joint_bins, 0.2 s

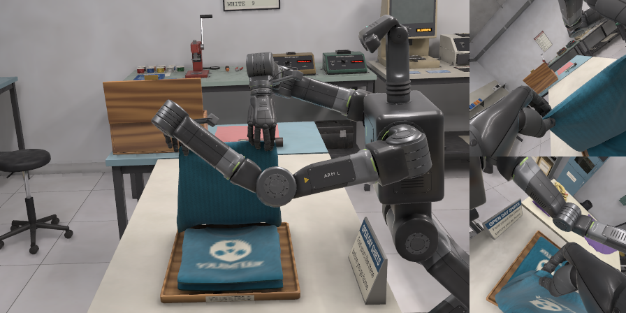R joints 109 17 -75 95 112 -85 -11, 370 37 320, 2 -24 -97, -8 97 -24, 3, tips 16 32 125, 21 50 126, 8 50 126, -13 49 122, -28 49 109. L joints 80 11 -21 55 87 -93 -51, 599 54 319, 3 -43 -90, -8 90 -43, 3, tips 16 -37 125, 20 -56 127, 3 -55 126, -13 -47 122, -28 -49 109. Torso joints 269. Base. Camera 314 1604 783, 9 -95 -30, -100 -8 -4

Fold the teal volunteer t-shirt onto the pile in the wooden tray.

128 136 128 133 130 128 127 0 128 128 128 128 128 128 128 128 128 128 128 128 128 128 128 129 123 126 126 126 131 129 0 128 128 128 128 128 128 128 128 128 128 128 128 128 128 128 128 127 139 128
